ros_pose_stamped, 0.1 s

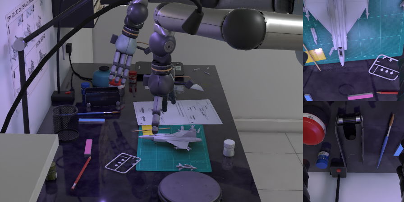R 741 -204 879, 34 5 -94, -14 99 0, 126, tips 0 -75 145, 23 74 147, 0 74 147, -23 74 147. L 581 144 863, 0 0 -100, 21 98 0, 126, tips 0 76 145, 23 -102 129, 0 -74 147, -23 -102 129. Base. Camera 609 1398 1476, 0 -91 -41, -100 -1 1
right_pose: {position: {x: 0.7414, y: -0.2044, z: 0.8787}, orientation: {x: -0.070, y: 0.982, z: 0.013, w: 0.173}}
right_gripper: {position: 0.1261}
right_thumb: {thumb_x: 0.0000, thumb_y: -0.0754, thumb_z: 0.1451}
right_index: {index_x: 0.0230, index_y: 0.0737, index_z: 0.1467}
right_middle: {middle_x: 0.0000, middle_y: 0.0737, middle_z: 0.1467}
right_ring: {ring_x: -0.0230, ring_y: 0.0737, ring_z: 0.1467}
left_pose: {position: {x: 0.5813, y: 0.1436, z: 0.8632}, orientation: {x: 0.103, y: 0.995, z: 0.000, w: 0.002}}
left_gripper: {position: 0.1261}
left_thumb: {thumb_x: 0.0000, thumb_y: 0.0755, thumb_z: 0.1450}
left_index: {index_x: 0.0230, index_y: -0.1024, index_z: 0.1292}
left_middle: {middle_x: 0.0000, middle_y: -0.0741, middle_z: 0.1465}
left_ring: {ring_x: -0.0230, ring_y: -0.1024, ring_z: 0.1292}
base: {forward: 0.0000, left: 0.0000, turn_left: 0.000}

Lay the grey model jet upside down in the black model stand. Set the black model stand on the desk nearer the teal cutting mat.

right_pose: {position: {x: 0.7456, y: -0.2036, z: 0.8737}, orientation: {x: -0.070, y: 0.982, z: 0.013, w: 0.173}}
right_thumb: {thumb_x: 0.0000, thumb_y: -0.0734, thumb_z: 0.1451}
right_index: {index_x: 0.0230, index_y: 0.0717, index_z: 0.1467}
right_middle: {middle_x: 0.0000, middle_y: 0.0717, middle_z: 0.1467}
right_ring: {ring_x: -0.0230, ring_y: 0.0717, ring_z: 0.1467}
left_pose: {position: {x: 0.5802, y: 0.1405, z: 0.8595}, orientation: {x: 0.099, y: 0.995, z: 0.000, w: 0.001}}
left_thumb: {thumb_x: 0.0000, thumb_y: 0.0736, thumb_z: 0.1450}
left_index: {index_x: 0.0230, index_y: -0.1016, index_z: 0.1300}
left_middle: {middle_x: 0.0000, middle_y: -0.0721, middle_z: 0.1465}
left_ring: {ring_x: -0.0230, ring_y: -0.1016, ring_z: 0.1300}
base: {forward: 0.0000, left: 0.0002, turn_left: 0.000}
